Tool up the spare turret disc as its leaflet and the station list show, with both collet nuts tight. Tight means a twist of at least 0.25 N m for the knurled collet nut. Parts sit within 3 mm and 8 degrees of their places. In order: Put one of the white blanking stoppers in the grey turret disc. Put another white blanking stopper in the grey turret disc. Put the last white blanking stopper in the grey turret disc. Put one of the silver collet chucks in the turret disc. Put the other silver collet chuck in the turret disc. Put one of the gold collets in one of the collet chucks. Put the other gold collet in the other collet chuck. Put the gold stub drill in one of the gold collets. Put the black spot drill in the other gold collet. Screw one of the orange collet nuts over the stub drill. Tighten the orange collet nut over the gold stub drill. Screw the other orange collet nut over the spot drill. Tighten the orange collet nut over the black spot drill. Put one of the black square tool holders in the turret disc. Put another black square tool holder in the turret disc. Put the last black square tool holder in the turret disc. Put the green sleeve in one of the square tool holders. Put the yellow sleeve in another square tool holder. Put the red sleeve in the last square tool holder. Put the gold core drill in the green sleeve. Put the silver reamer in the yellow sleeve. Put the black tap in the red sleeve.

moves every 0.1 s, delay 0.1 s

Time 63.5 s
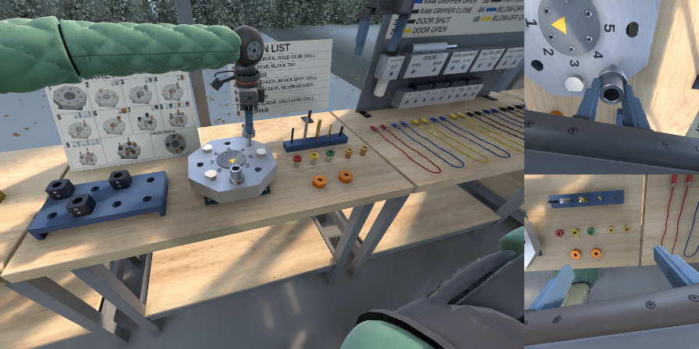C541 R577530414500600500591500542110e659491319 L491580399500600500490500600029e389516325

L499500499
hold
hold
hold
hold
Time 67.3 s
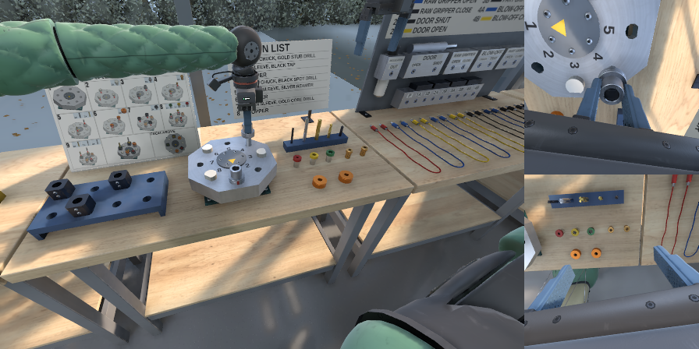C541 R577530414500600500591500542110e659491319 L491580399501600500490500600029e388517324

L501501498500501500500
L500500498500504499500
hold
L500500497500500499500
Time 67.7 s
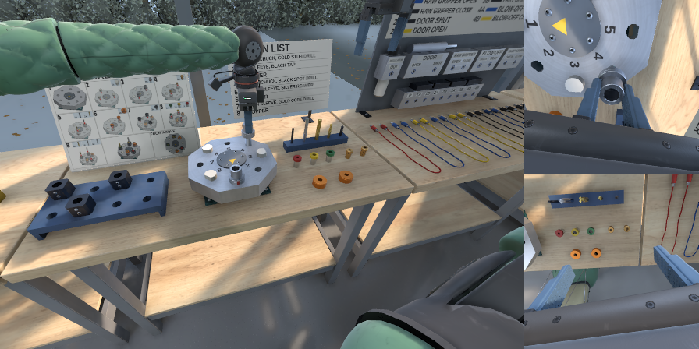C541 R577530414500600500591500542110e659491319 L491580399500600500490500600029e388517324

L501501497500497500500
L501500497500497500500
L500500496499500500500
L499500496499503499500
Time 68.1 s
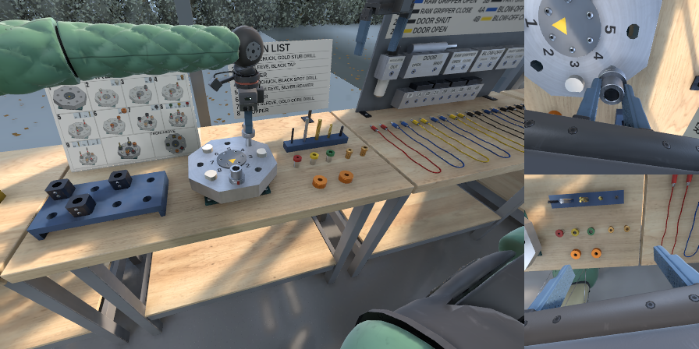C541 R577530414500600500591500542110e660491319 L491580399500600501488499599029e388517324

L498500496
hold
L498501497498498500500
L498501497498497501500
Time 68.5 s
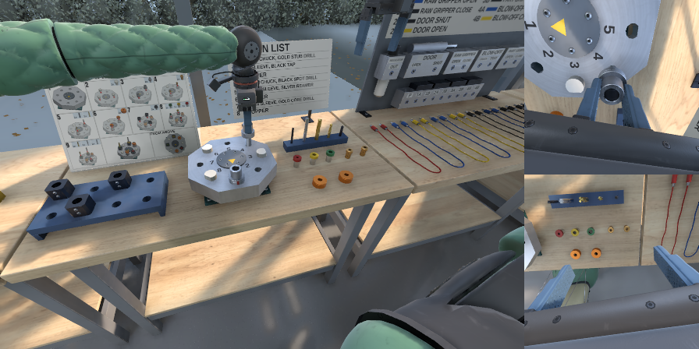C541 R577530414500600500591500542110e659491319 L491580398501600501491499600029e387518324

L498500497
L498500498499502501500
L499501498499504500500
L499501499499502500500
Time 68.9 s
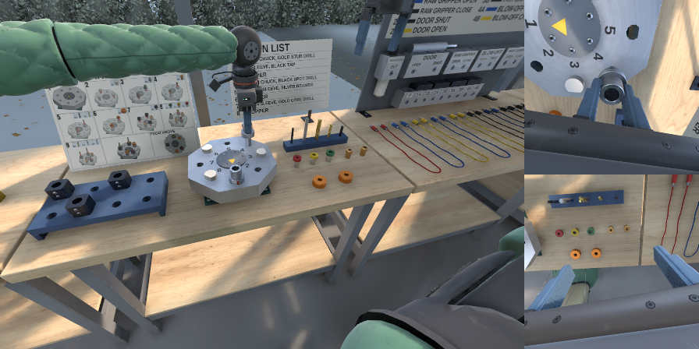C541 R577530414500600500591500542110e659491319 L490580398501600501489499599029e387518324

L499500499499498501500
L500500500499496501500
L501501500
L502501499500501500500
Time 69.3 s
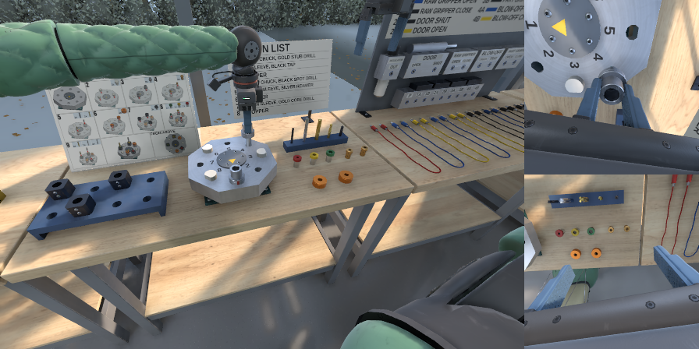C541 R577530414500600500591500542110e659491319 L490580399500600500489500599029e388518324

L501500499501504499500
L501500499
L502500499500499499500
L502500498500496500500
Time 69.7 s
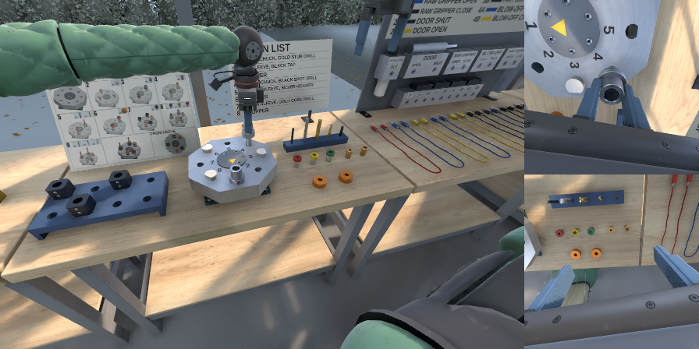C541 R577530414500600500591500542110e659491319 L491580399500600500491500600029e388518325

hold
L501500497500501499500
L500500497500503499500
hold
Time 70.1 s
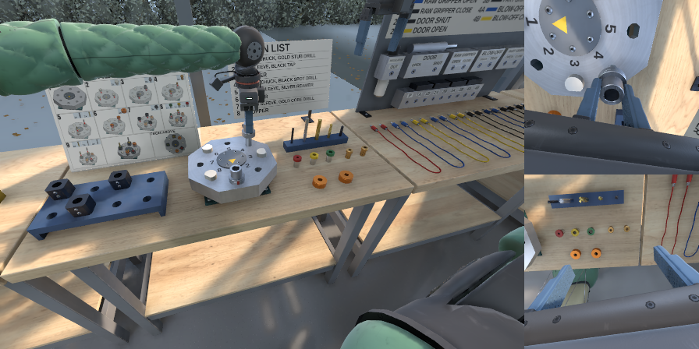C541 R577531414500600500591500542110e659491319 L491580399499600500488500599029e389518325

L500500497
hold
hold
L500500497499500499500
L500499497
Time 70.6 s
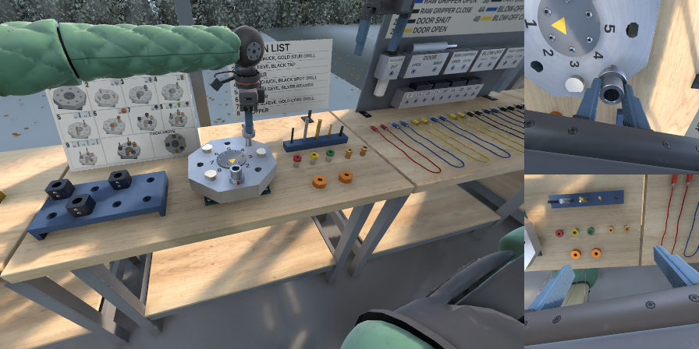C541 R577530414500600500591500542110e660491319 L491580399499600501490499600029e388518324

L500498497498499498500
hold
L499498497499500499500
L499498497
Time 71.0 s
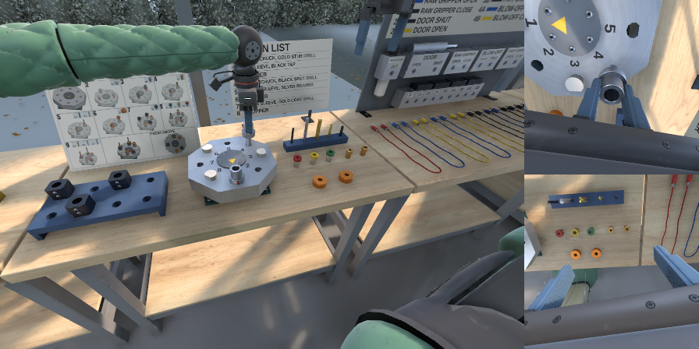C541 R577530413500600500591500542110e660491318 L491580398501600500489500599029e388518324

L498500497
L498502497
L499504497
L499506497
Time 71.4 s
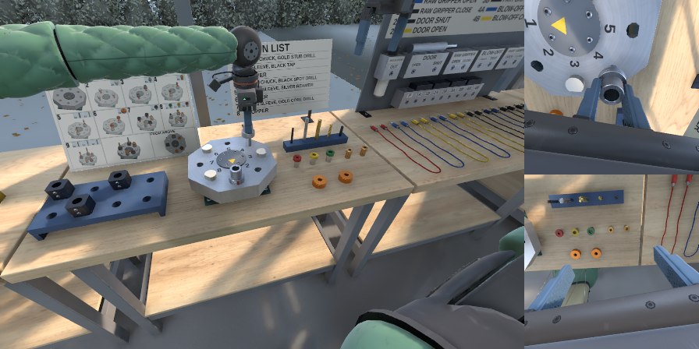C541 R577530414500600500591500542110e659491319 L491580399502600501490499599029e387519324

L499509497
L499498499500500500500
L499496498499500500500
hold
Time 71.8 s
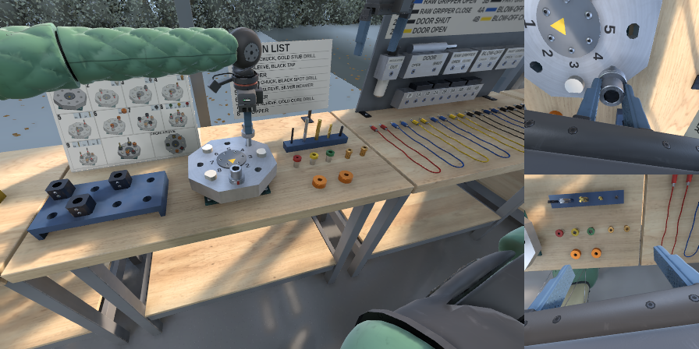C541 R577531414500600500591500542110e659491319 L491580399501600501490499599029e387519324

L500497498
hold
hold
L499497498
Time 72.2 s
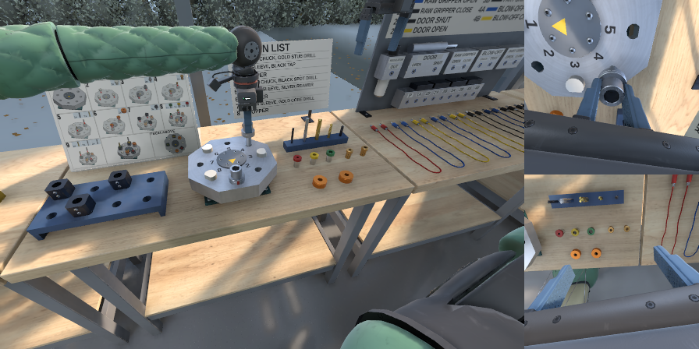C541 R577530413500600500591500542110e660491319 L491580398501600500490500599029e387519324

L499497498
L499496498499500500500
L500496498499497500500
L500497499500492501500
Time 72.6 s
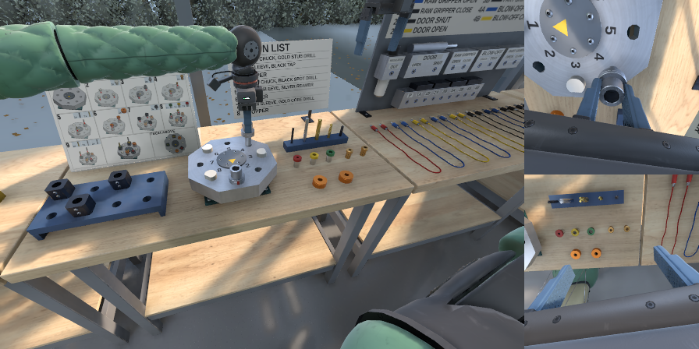C541 R577530414500600500591500542110e660491319 L491579398501600499489501599029e387519324

L499498499500490501500
L499497499500490501500
L499499499500493500500
L499501499
